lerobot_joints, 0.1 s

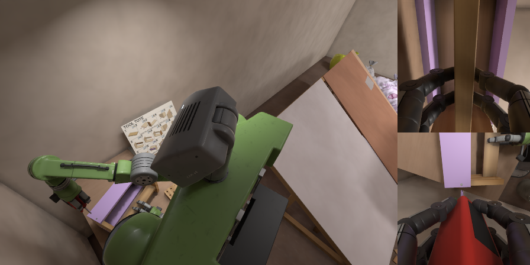R joints -43 51 39 21 59 -143 -90, 511 219 370, -4 3 -100, -98 -18 3, 17, tips 22 -15 144, 18 18 146, -18 15 145, -18 -17 145. L joints -62 -22 33 38 -75 -91 -22, 434 51 85, 98 18 0, 0 0 100, 11, tips 18 13 145, 18 -13 145, -18 -13 146, -18 13 146. Torso joints 836. Base. Camera -54 210 1158, 36 -57 -74, -82 -56 3
{"right_j1.pos": -42.9, "right_j2.pos": 50.7, "right_j3.pos": 38.9, "right_j4.pos": 20.6, "right_j5.pos": 59.2, "right_j6.pos": -143.0, "right_j7.pos": -90.2, "right_grip.pos": 14, "right_thumb_x.pos": 22.5, "right_thumb_y.pos": -15.1, "right_thumb_z.pos": 144.3, "right_index_x.pos": 18.4, "right_index_y.pos": 18.3, "right_index_z.pos": 145.8, "right_middle_x.pos": -18.4, "right_middle_y.pos": 14.9, "right_middle_z.pos": 145.0, "right_ring_x.pos": -18.4, "right_ring_y.pos": -16.7, "right_ring_z.pos": 145.4, "left_j1.pos": -61.6, "left_j2.pos": -21.6, "left_j3.pos": 33.4, "left_j4.pos": 38.4, "left_j5.pos": -74.9, "left_j6.pos": -90.9, "left_j7.pos": -22.0, "left_grip.pos": 9, "left_thumb_x.pos": 18.5, "left_thumb_y.pos": 13.3, "left_thumb_z.pos": 145.5, "left_index_x.pos": 18.4, "left_index_y.pos": -13.4, "left_index_z.pos": 145.3, "left_middle_x.pos": -18.4, "left_middle_y.pos": -13.3, "left_middle_z.pos": 145.7, "left_ring_x.pos": -18.4, "left_ring_y.pos": 13.4, "left_ring_z.pos": 145.5, "t1.pos": 836.4, "forward.pos": 0.0, "left.pos": 0.0, "turn_left.pos": 0.0}

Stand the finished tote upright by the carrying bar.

{"right_j1.pos": -41.6, "right_j2.pos": 50.0, "right_j3.pos": 39.8, "right_j4.pos": 20.7, "right_j5.pos": 59.5, "right_j6.pos": -143.3, "right_j7.pos": -90.4, "right_grip.pos": 2, "right_thumb_x.pos": 18.4, "right_thumb_y.pos": 16.7, "right_thumb_z.pos": 124.5, "right_index_x.pos": 18.4, "right_index_y.pos": -31.7, "right_index_z.pos": 109.8, "right_middle_x.pos": -18.4, "right_middle_y.pos": -30.3, "right_middle_z.pos": 110.8, "right_ring_x.pos": -18.4, "right_ring_y.pos": 30.3, "right_ring_z.pos": 110.4, "left_j1.pos": -61.7, "left_j2.pos": -24.7, "left_j3.pos": 36.5, "left_j4.pos": 40.8, "left_j5.pos": -73.6, "left_j6.pos": -89.1, "left_j7.pos": -25.3, "left_grip.pos": 0, "left_thumb_x.pos": 18.2, "left_thumb_y.pos": -20.7, "left_thumb_z.pos": 124.4, "left_index_x.pos": 17.4, "left_index_y.pos": 32.6, "left_index_z.pos": 109.3, "left_middle_x.pos": -19.4, "left_middle_y.pos": 34.7, "left_middle_z.pos": 105.9, "left_ring_x.pos": -19.4, "left_ring_y.pos": -33.6, "left_ring_z.pos": 108.6, "t1.pos": 836.6, "forward.pos": 0.0, "left.pos": -0.1, "turn_left.pos": 0.0}
